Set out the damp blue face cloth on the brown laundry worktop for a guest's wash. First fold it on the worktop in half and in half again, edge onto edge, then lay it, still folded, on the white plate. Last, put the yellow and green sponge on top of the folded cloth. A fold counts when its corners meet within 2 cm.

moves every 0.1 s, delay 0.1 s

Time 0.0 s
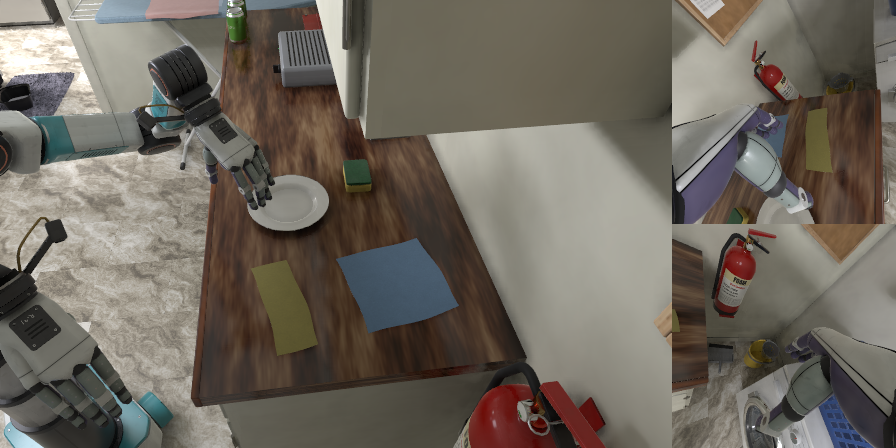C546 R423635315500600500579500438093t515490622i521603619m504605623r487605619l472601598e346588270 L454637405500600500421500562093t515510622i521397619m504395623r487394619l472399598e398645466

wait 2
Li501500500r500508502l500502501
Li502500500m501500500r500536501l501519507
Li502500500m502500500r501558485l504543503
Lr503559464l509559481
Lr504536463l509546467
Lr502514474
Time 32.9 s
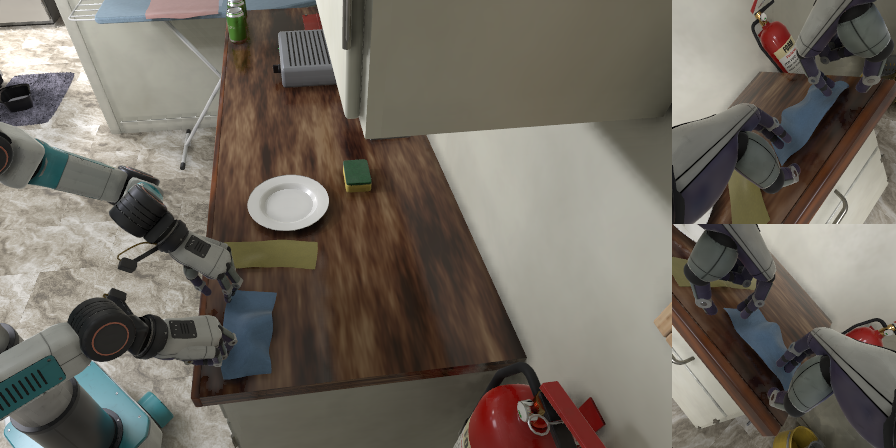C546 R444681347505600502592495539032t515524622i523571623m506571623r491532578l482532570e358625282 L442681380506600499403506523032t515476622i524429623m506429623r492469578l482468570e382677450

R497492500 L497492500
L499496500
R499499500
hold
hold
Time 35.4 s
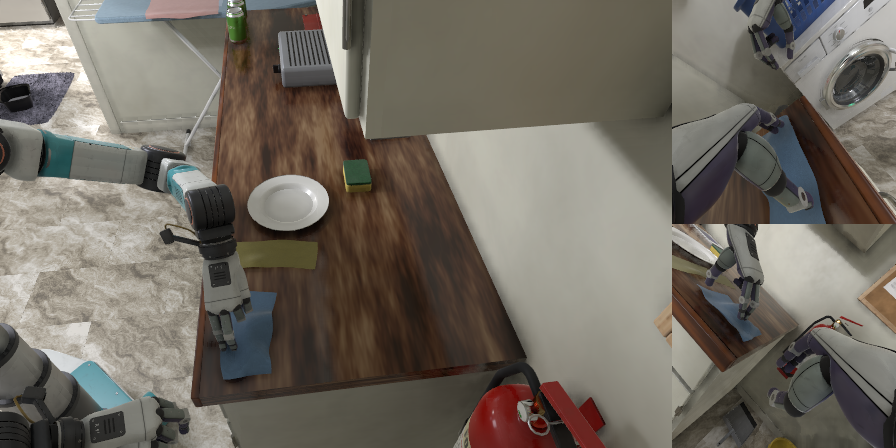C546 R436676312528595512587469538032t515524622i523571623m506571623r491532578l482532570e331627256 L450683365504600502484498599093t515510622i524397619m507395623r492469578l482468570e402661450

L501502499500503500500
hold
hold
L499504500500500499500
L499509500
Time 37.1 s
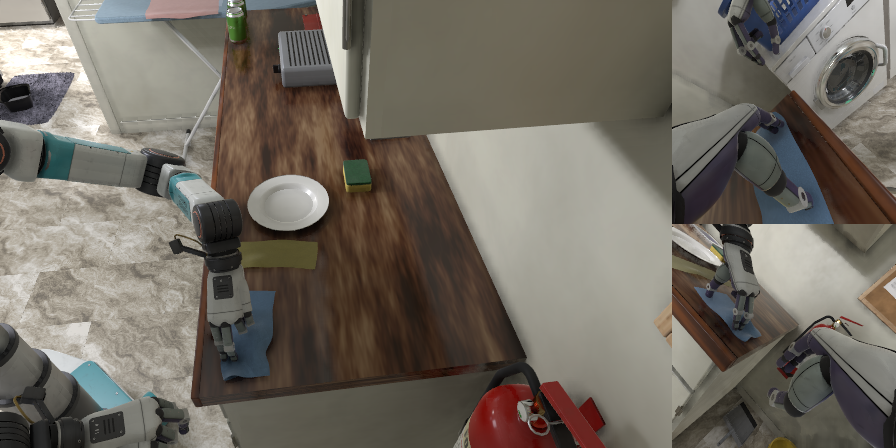C546 R436676312528595512587469538032t515524622i523571623m506571623r491532578l482532570e331627256 L450690364507600502491498600093t515510622i524397619m507396623r492469578l482468570e401663449

Lm500499500
hold
Lt500499500m499498500
L499505501
hold
hold
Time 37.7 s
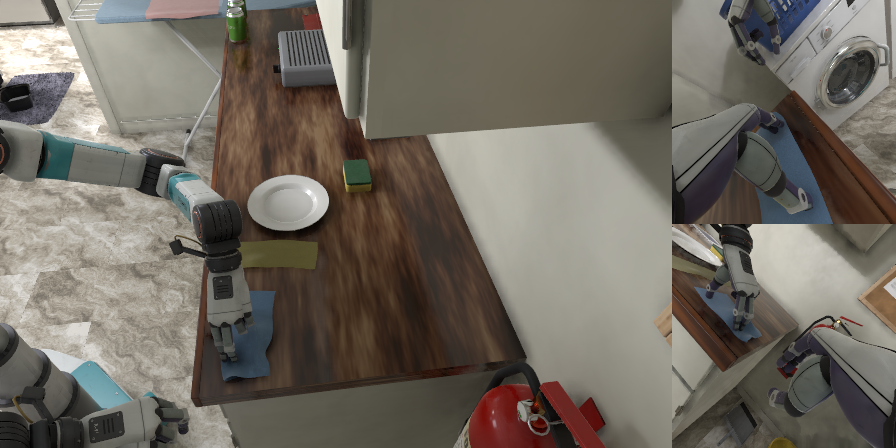C546 R436676312528595512587469538032t515524622i523571623m506571623r491532578l482532570e331627256 L450690364507600501491500600093t515511622i524397619m506395623r492469578l482468570e400663449

Lt501497500i500501501m500501500
Lt501494500i500505502m500505500
Lt500491500i500507502m500508500
Lt500489500i500509502m500512500
Lt501488500i500510502m500514500
Lt501488501m500514501
L500505501t501488500i500508501m500513500
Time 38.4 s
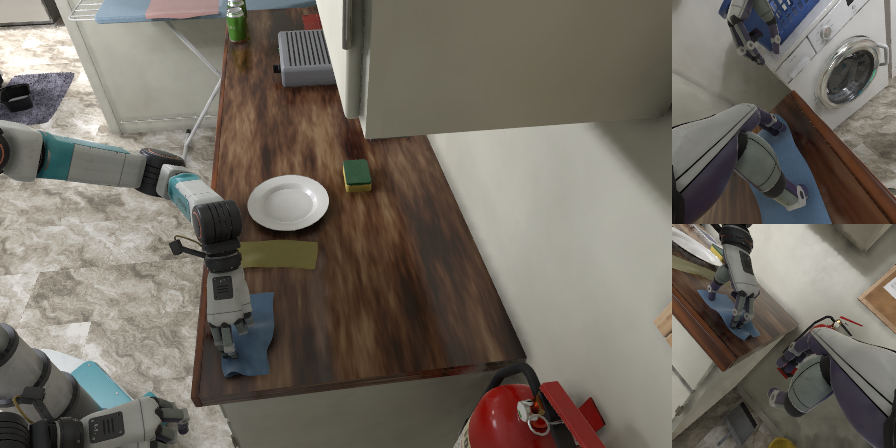C546 R436676312528595512587469538032t515524622i523571623m506571623r491532578l482532570e331627256 L450690364507600502491499600078t514499622i524408622m506405622r492469578l482468570e401663449

Lt501489501i500510501m500513501
Lt501490500i500512500m500512500
Lt501492500i500512500m500512500
Lt501493500i500506500m500510500
Lt501493500i500506500m500505500
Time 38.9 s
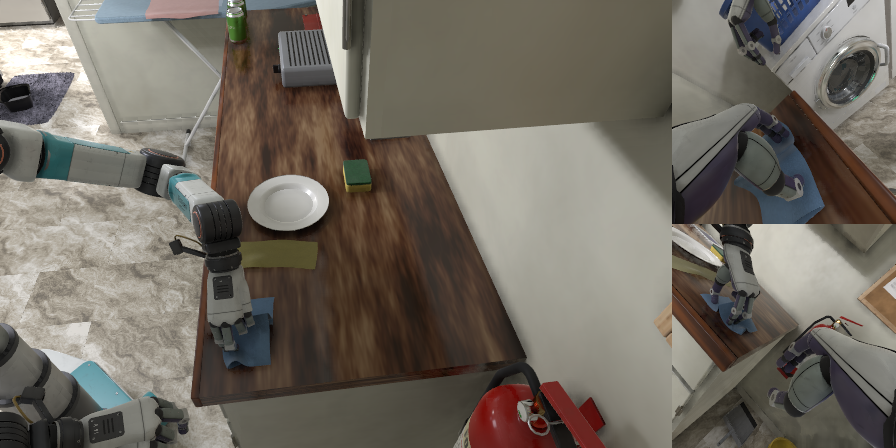C546 R436676312529595512587469538032t515524622i523571623m506571623r491532578l482532570e331627256 L450690363507600501491499600053t514488622i524421623m506420623r492469578l482468570e401663449

Lt501492500m500504500
Lt501497499i500503500
Lt502486497i499510499m500510498r500501496l501501497
Lt503475494i499516498m500516496
Lt503474492i499517497m499516495r500501496l502501496
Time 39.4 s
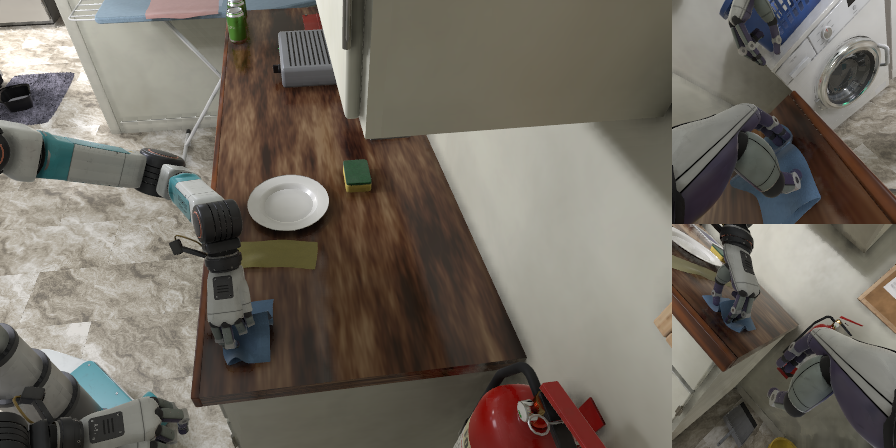C546 R436676312528595512587469538032t515524622i523571623m506571623r491532578l482532570e331627256 L450690363507600501491500600035t515477620i523426623m506429622r492469576l482468569e400663449

Lt501483495i499515497m499512497r500501496l502500496
Lt500498500i500508499m500505500r500501496l502500496
Lt499506504i500503501m500500502r500501496l501501496
Lt499507503i500501501m501499502r500501496l501501496
Lt499506503m500499502r500501496l500501496
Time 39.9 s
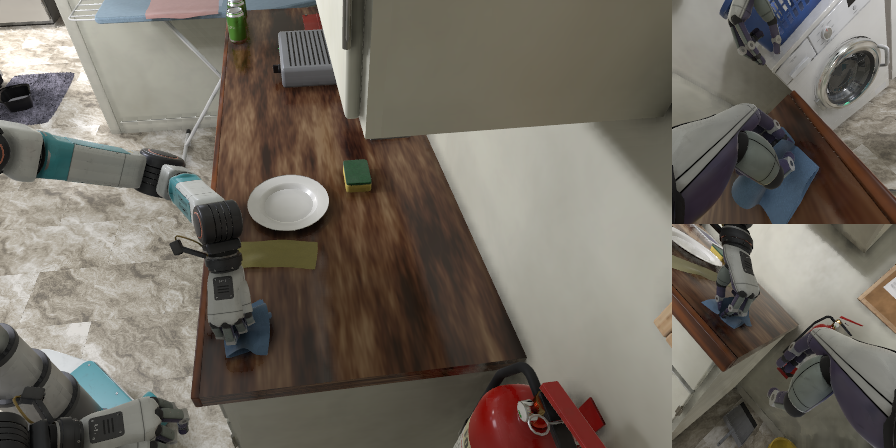C546 R436676312528595512587469538032t515524622i523571623m506571623r491532578l482532570e331627256 L450690363507600501491499600005t517461617i523441621m506442619r492471571l484469563e400663449

Lt499504502m500500502r500501496l500500498
Lt499504502i501500501r500500497l500499500
Lr499499500l500499503
Lr499499502l500499505
Lr500499503l500499505
